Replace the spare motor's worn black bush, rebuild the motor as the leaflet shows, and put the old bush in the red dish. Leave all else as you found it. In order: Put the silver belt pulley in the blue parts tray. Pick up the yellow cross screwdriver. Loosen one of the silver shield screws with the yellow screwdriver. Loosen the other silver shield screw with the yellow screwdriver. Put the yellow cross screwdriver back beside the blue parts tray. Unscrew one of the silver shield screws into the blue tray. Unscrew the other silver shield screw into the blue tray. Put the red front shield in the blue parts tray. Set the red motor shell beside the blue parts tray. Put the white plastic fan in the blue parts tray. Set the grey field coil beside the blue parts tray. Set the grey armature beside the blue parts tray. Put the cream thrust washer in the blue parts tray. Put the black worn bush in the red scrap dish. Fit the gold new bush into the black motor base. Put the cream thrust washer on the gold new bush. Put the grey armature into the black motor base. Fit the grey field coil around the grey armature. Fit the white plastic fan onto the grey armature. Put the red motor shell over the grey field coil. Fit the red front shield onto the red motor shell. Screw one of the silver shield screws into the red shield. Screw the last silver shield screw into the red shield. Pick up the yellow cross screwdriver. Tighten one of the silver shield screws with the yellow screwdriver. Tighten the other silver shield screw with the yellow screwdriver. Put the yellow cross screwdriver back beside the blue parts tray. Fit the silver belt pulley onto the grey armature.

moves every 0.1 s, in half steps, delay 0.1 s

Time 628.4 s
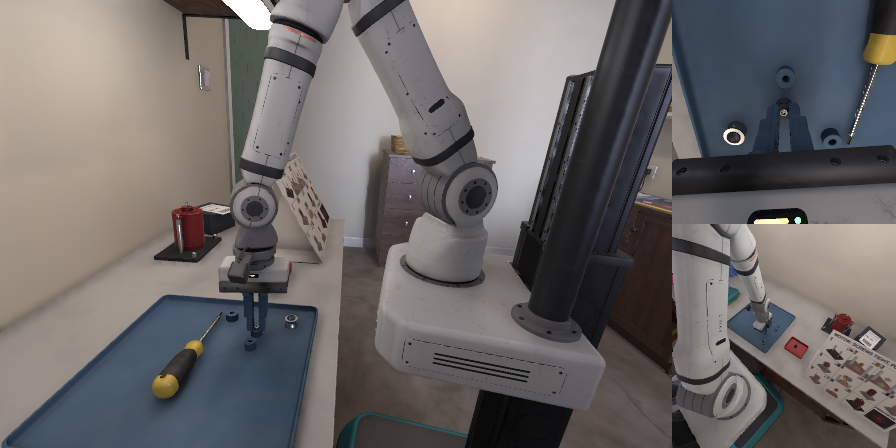C519 R468592370499600500400499492009e501446378

hold
hold
hold
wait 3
R500492500
R502484500
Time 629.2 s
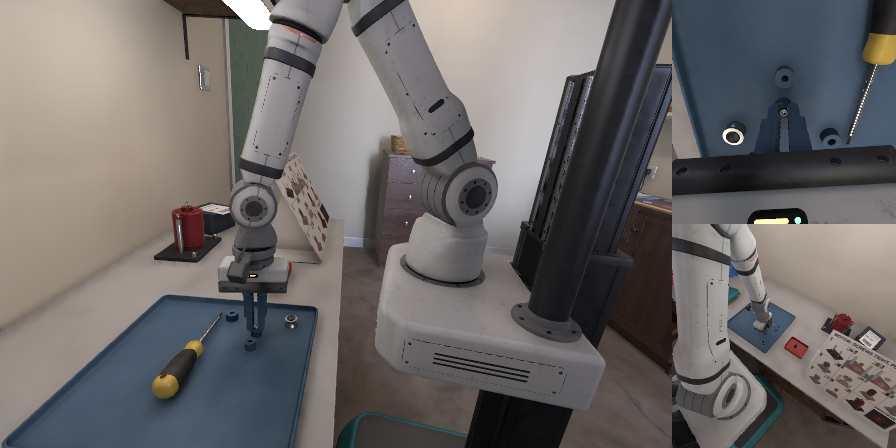C519 R468592370499600500400499492008e501446378

R502480500
R500480500
R498478500
R500472500
R502460500
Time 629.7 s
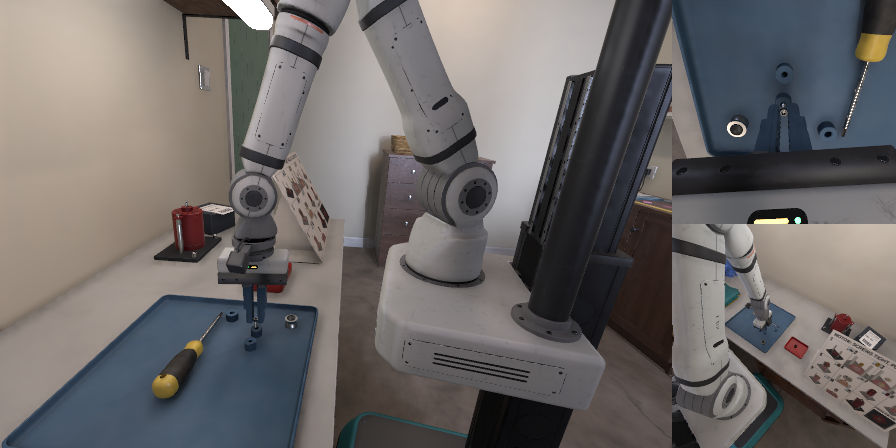C519 R468587370499600500400499492008e506442380

R500446502
R492434510
R479430520500504500500
R459440535500510500500
R444456550500516500500
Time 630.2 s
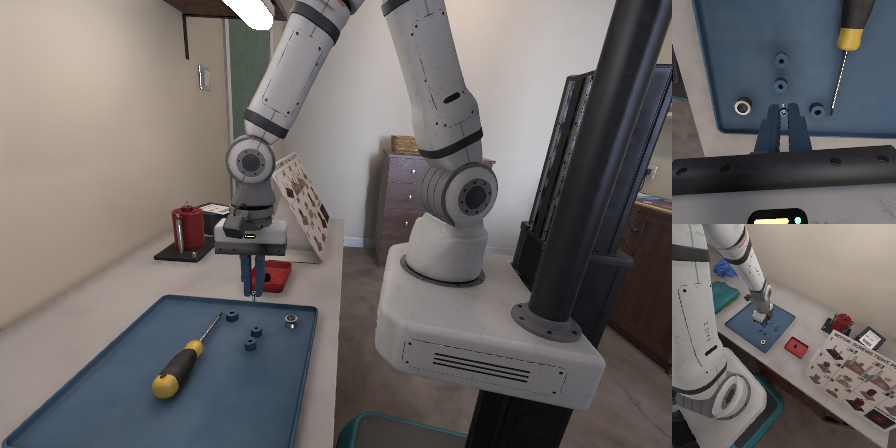C519 R466572373499600500400499494008e518436385

R431470559500518500500
R429476559500518500500
R429476559500516500500
R429474561500516500500
R432472563500518500500
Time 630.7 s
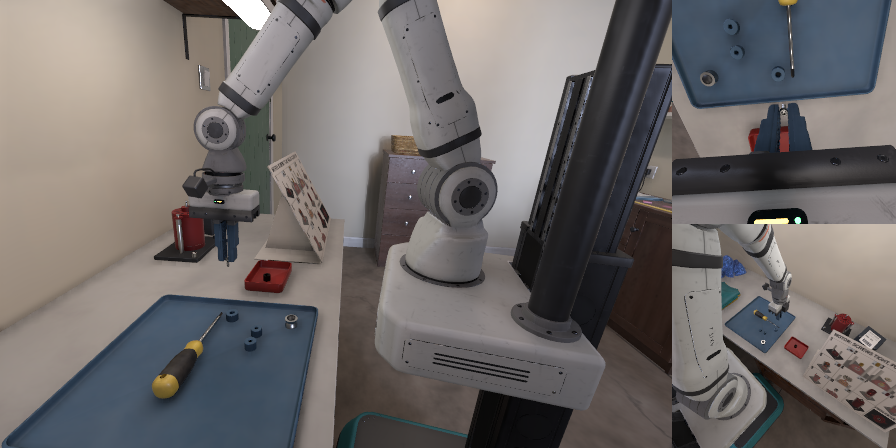C519 R449564387499600499400499509008e512438392

R434474562500518500500
R431472561502518502500
R431472561502518502500
R430472563500518500500
R432472565500518500500
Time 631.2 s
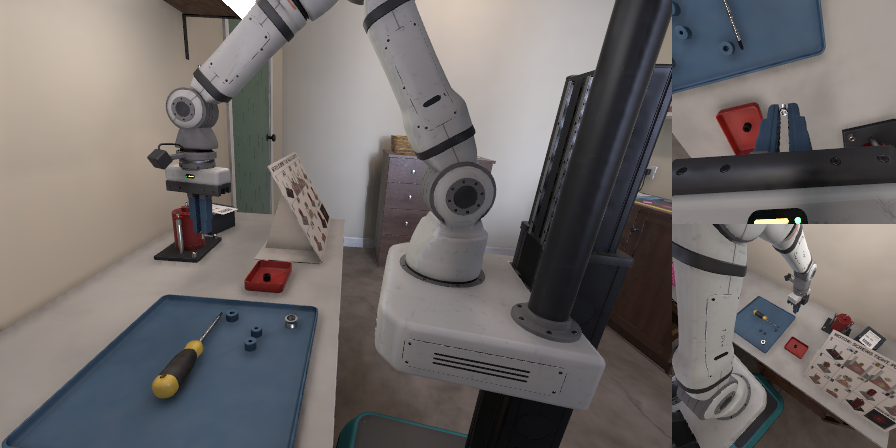C519 R431557403499600500403499525008e504442398

R433474570500516500500
R440478573500516502500
R451484582500516502500
R462488588502516500500
R469492591502516500500
